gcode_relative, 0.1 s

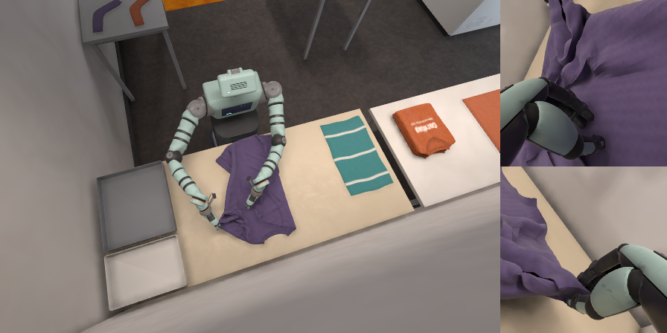R 751 -291 88, 20 6 -98, 94 26 21, 3, tips 13 33 104, 18 48 105, 3 49 105. L 678 -79 14, 0 0 -100, -71 71 0, 20, tips 13 -23 105, 18 -56 105, 3 -56 105. Base. Camera 937 -197 1430, -32 12 -94, 29 96 3

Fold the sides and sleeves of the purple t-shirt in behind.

T1 G91 G1 X0.0 Y0.0 Z0.0 A0.0 B0.0 C0.0 S0.8
T2 G91 G1 X0.0 Y0.0 Z0.0 A0.0 B0.0 C0.0 S22.7
